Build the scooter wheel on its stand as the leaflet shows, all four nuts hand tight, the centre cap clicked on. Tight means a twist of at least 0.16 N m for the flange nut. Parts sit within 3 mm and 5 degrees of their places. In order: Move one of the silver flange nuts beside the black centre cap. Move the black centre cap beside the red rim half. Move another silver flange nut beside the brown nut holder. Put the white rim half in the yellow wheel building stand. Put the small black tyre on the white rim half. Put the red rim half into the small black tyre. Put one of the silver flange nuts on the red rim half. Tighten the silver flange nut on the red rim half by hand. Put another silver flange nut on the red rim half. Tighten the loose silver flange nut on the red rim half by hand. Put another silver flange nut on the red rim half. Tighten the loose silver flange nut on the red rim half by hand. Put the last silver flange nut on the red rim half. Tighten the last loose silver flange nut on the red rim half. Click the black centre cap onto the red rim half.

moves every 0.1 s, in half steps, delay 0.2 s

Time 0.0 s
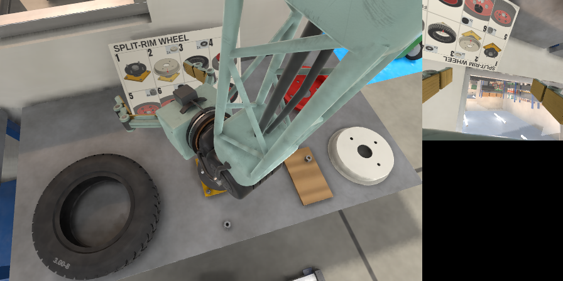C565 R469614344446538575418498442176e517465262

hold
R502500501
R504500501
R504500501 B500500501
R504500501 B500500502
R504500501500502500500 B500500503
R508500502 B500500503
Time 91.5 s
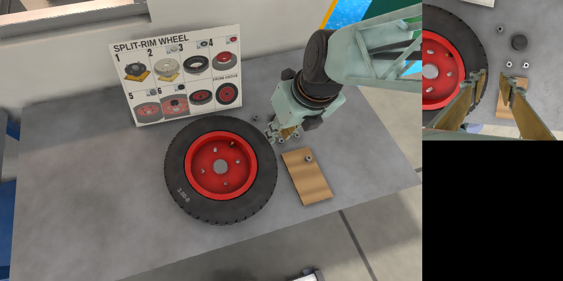C565 R558656330501600507598498521036e551493236

R536564527496524499500
R526546520501512496500
R512522510503504497500
hold
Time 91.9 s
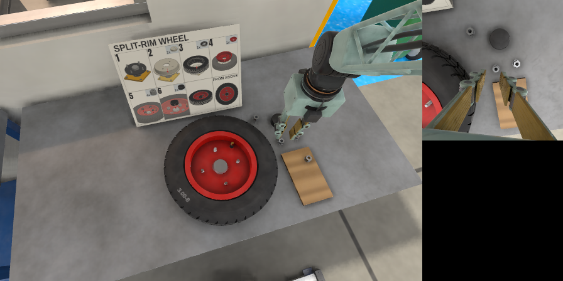C565 R569672338498600499600502494036e558506254

hold
hold
R500510500501516498500
R499520498501532498500
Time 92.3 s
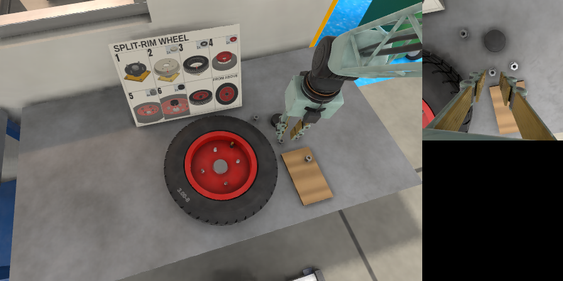C565 R570674340499600499600501492036e559507256

R499536498500528500500
R499542498500518500500
R500540500
R498528499
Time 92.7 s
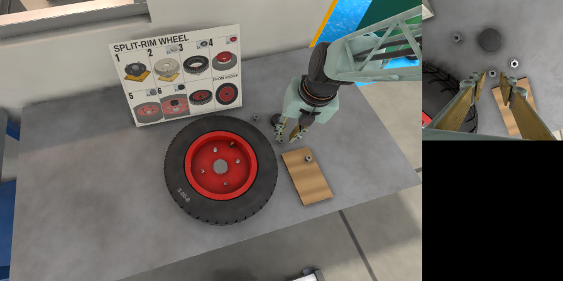C565 R570678339500600500597500476036e559509258

R501522498
R500520500502500501474
R500512500
hold
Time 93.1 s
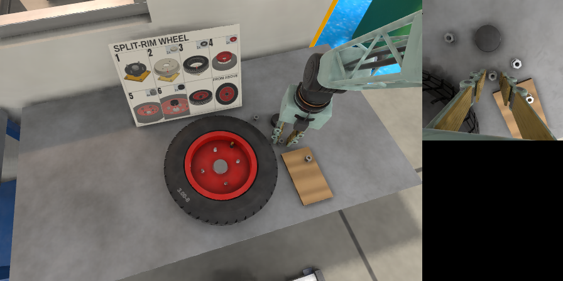C565 R570686339500600499596500472036e559512262

hold
hold
hold
hold
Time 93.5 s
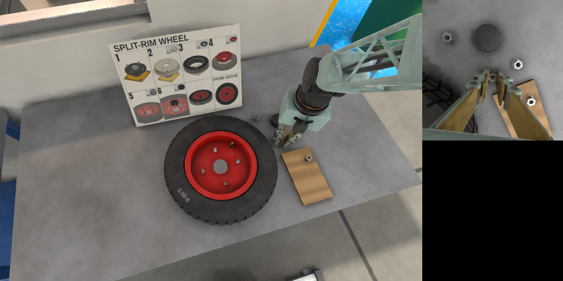C565 R570687339500600500596500472018e560513263

hold
R498470499500496500500
R494442498500488500500
R491430493500462500500
R489438495498436499500
R487440494498424499500
R487442494498422499500
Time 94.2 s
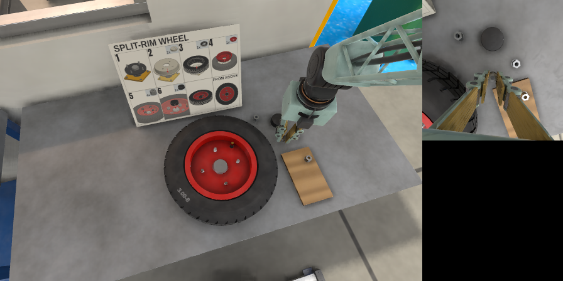C565 R569677339500600501599500486018e558508256

R486450492498422499500
R480456488498422501500
R477462487498424501500
R471468484498424499500
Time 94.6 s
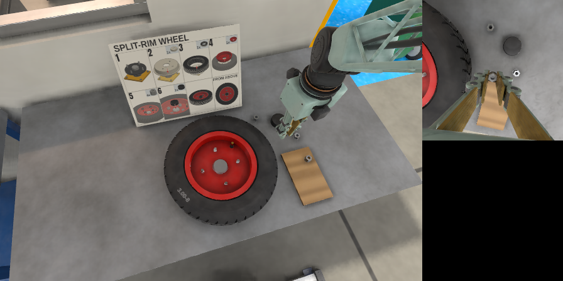C565 R566665337500600501590499544018e556502249

R468476482500424500500
R464482479500424500500
R461486476498422501500
R455492475498422501500
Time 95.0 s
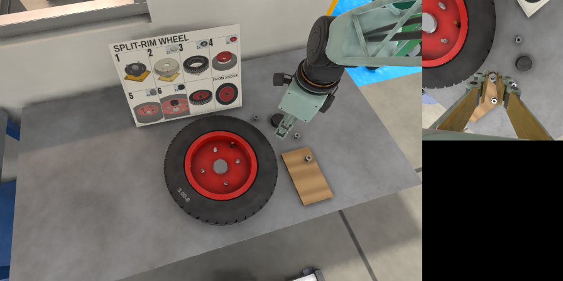C565 R560658334501600501550499586018e552497243

R454498472498424501500
R451500469499424502500
R450502471499424502500
R450500471498424501500
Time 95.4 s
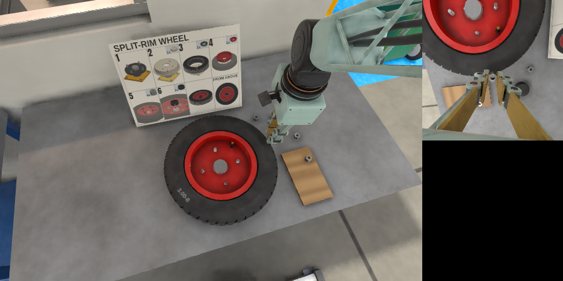C565 R550656328501600500493500600018e547495238

R450500471498424501500
R451502469498424501500
R452502472499422502500
R453504474499424502500
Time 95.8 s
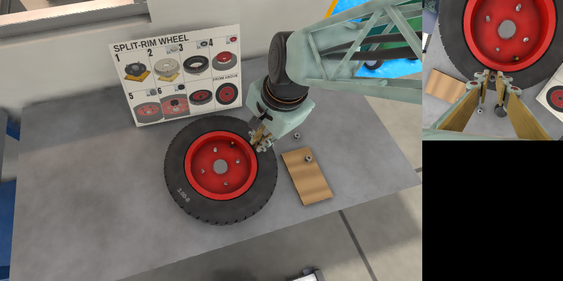C565 R539656322501600500439500579018e542492234

R461510476498428501500
R470516481498436501500
R480526488499454504500
R487528494499472504500
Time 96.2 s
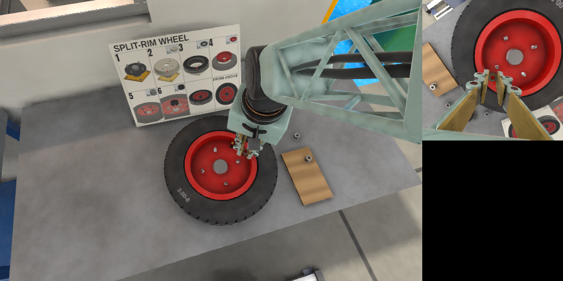C565 R529657316502600501405501532018e537491231

R496520499499488502500
hold
hold
R498500499500500500500
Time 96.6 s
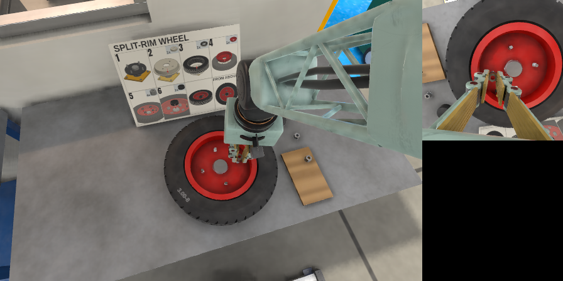C565 R526662315500600500400500508018e536492234

hold
R500500500
R502506501
R502518501
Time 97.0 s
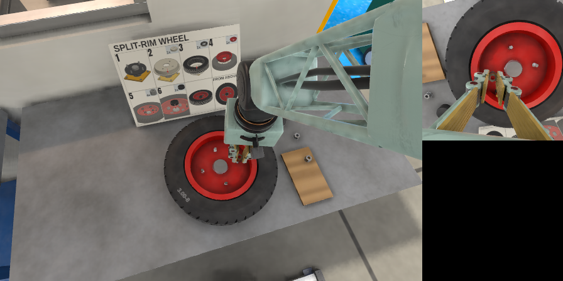C565 R526662315500600500400500508018e536492234

R500526500
R500522500
R500516500
R500516500
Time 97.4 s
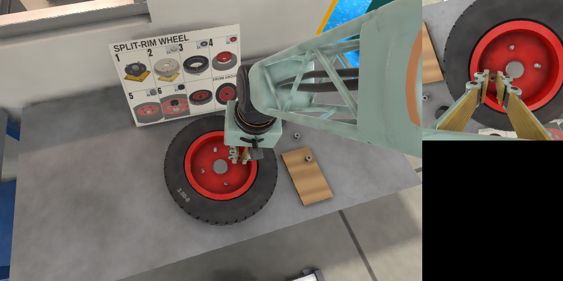C565 R526666315500600500400500508018e536494236

R500514500
hold
hold
R502500501500534500500
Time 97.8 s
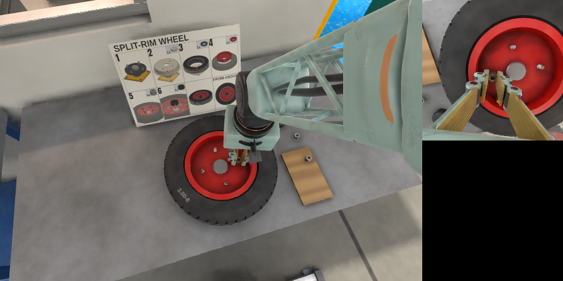C565 R526669315500600500400500508018e535495238

R502500501500570500500
R502500501500582500500
R502500501500582500500
R504500501500582500500
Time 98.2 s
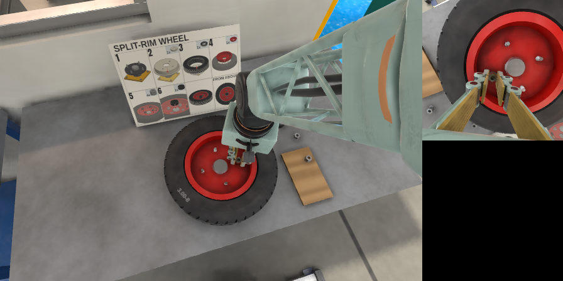C565 R526669315500600500405500533018e535495238

R504500501500584500500
R504500501500582500500
R504500501501582498500
R504500499501582498500
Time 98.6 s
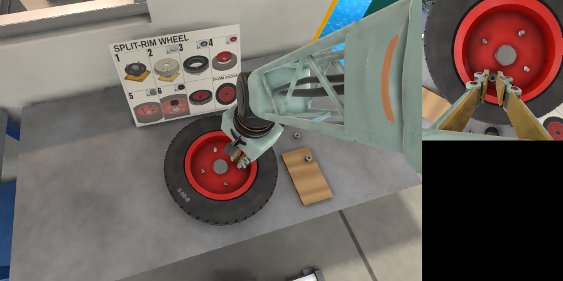C565 R526669315500600500443500582018e536495238

R504500499500582500500
R504500499500582500500
R504500499499580498500
R504500499499578498500
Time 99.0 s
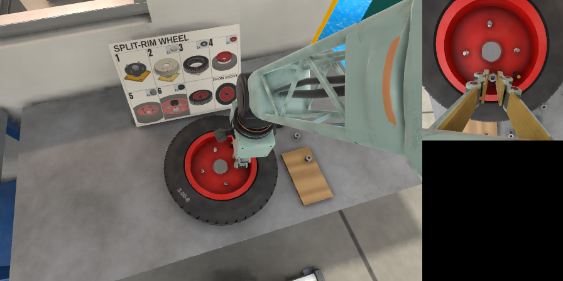C565 R526669314499600500501500600018e536495238

R504500499500580500500
R505500497500580500500
R504500499499580498500
R504500499499580498500
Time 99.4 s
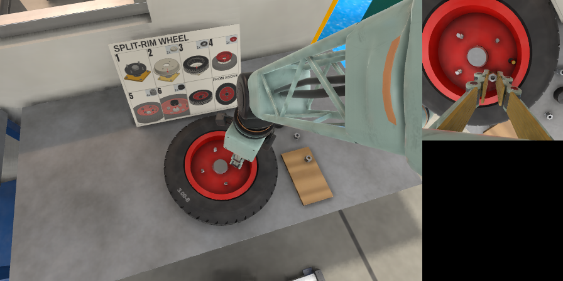C565 R526669314499600500558500581018e536495238

R503500497500580500500
R503500497500580500500
R503500497498578499500
R503500497498578499500
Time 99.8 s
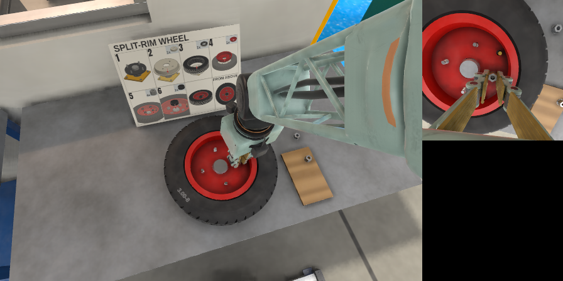C565 R526669314499600501594500533018e536495238

R503500497498580499500
R503500497498580499500
R503500497498580499500
R503500497500578500500
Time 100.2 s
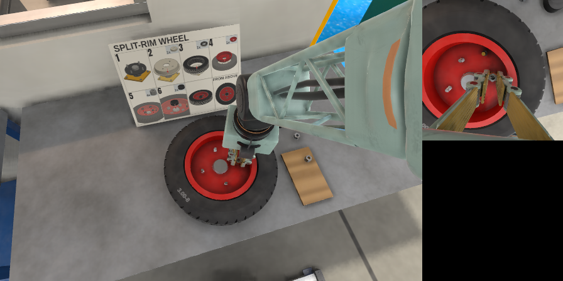C565 R526669314500600501597500474018e535495238

R503500497500578500500
R503500497498580499500
R502500499498580499500
R502500499498580499500
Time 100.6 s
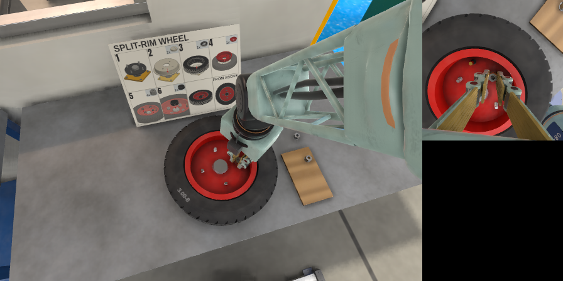C565 R526670314500600501565501424018e535495238

R501500498500578500500
R501500498500578500500
R502500499500580500500
R502500499500580500500
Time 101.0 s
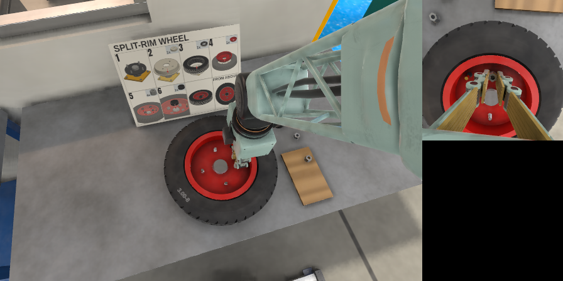C565 R526670314500600500511500401018e535495238

R502500499500580500500
R501500498498580499500
R502500499500580500500
R502500499500580500500
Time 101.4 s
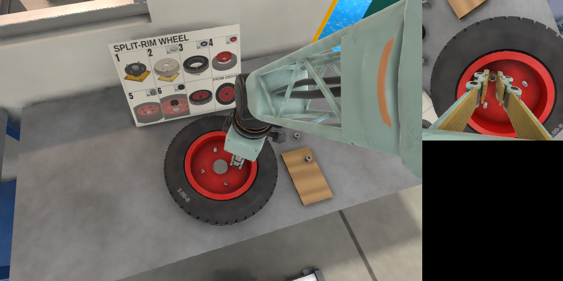C565 R526670315500600501452500412018e535495238

R502500501500582500500
R502500501498564499514
R500500500500530500508
hold
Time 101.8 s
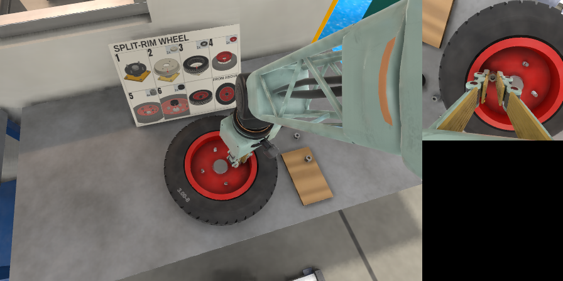C565 R526670315500600500410500456018e535495238

R500500500
R502500501500480500500
R500500500500448500500
R500500500500426500500
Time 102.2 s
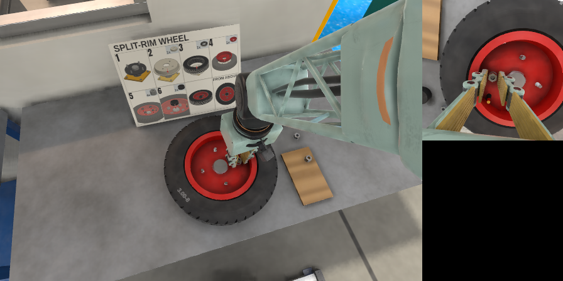C565 R526670315500600500405500468027e535495238

R500500500500420500500
R500500500500420500500
R500500500500420500500
R500500500500420500500
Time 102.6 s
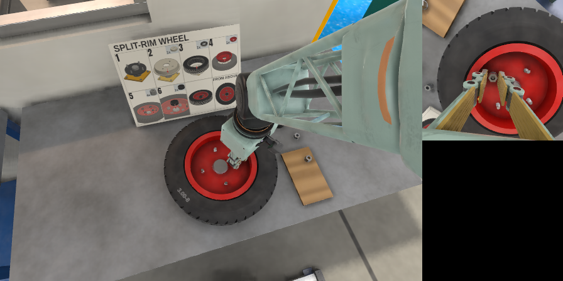C565 R526670315500600500431500427027e535495238

R500500500500420500500
R500500500500420500500
R501500498500420500500
R500500500500420500500
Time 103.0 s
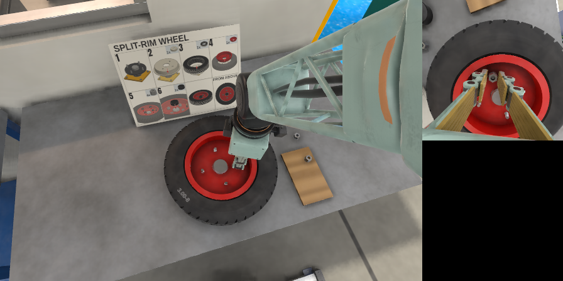C565 R526670315500600500487500401027e535495238

R500500500500420500500
R500500500500420500500
R500500500500420500500
R500500500501420498500
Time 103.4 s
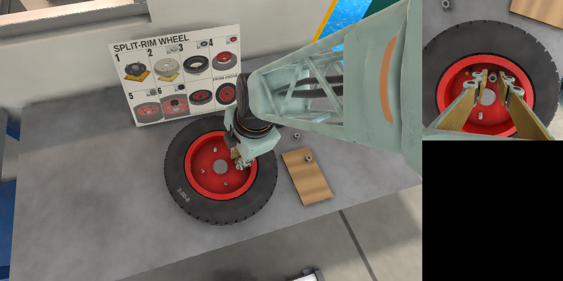C565 R526670315500600500547500412027e536495238

R500500500501420498500
R500500500500420500500
R500500500500420500500
R500500500500420500500
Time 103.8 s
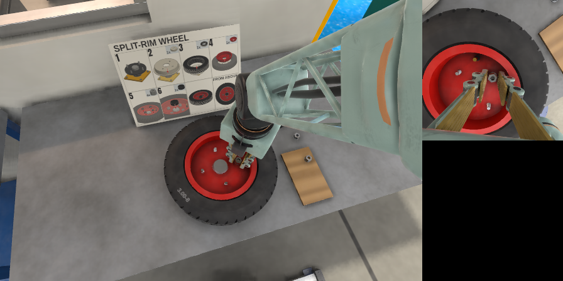C565 R526670315500600500589500455027e535495238

R501500498500420500500
R500500500500420500500
R500500500500420500500
R500500500500420500500
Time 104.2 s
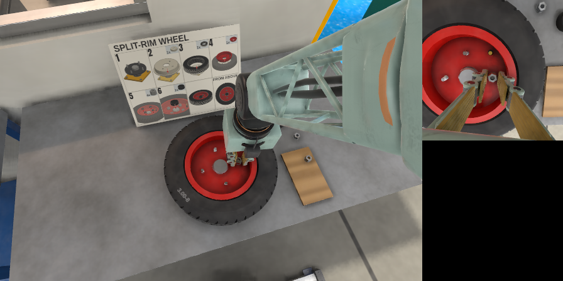C565 R526670314500600500599500515027e535495238

R500500500500420500500
R500500500500420500500
R500500500500420500500
R500500500500418500500
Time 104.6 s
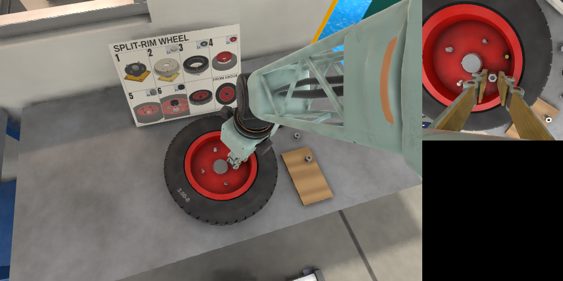C565 R526670314500600500572500570027e536495238

R500500500501420498500
R500500500501420498500
R500500500500420500500
R500500500500420500500
